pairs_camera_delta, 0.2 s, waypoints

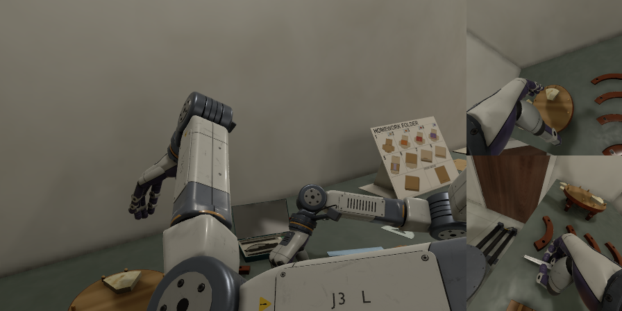R 145 319 806, 18 98 -2, -89 16 -43, 0, tips 18 34 106, 19 55 108, 7 44 69, -10 41 61, -21 40 55. L -121 115 667, 4 96 26, 87 9 -48, 96, tips 15 12 123, 21 -106 124, 4 -106 125, -13 -107 122, -28 -104 102. Base. Camera 1296, -4 -96 -26

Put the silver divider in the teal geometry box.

R: position x=-5 y=-18 z=+11 rotation rx=+0.4 ry=+8.7 rz=+2.3 thumb thumb_x=+0 thumb_y=+3 thumb_z=-1 index index_x=+1 index_y=-3 index_z=-1 middle middle_x=+0 middle_y=+0 middle_z=+0 ring ring_x=+0 ring_y=+0 ring_z=+0 little little_x=+0 little_y=+0 little_z=-1 | L: position x=+0 y=+0 z=+0 | base forward=+0 left=+0 turn_left=+0.0
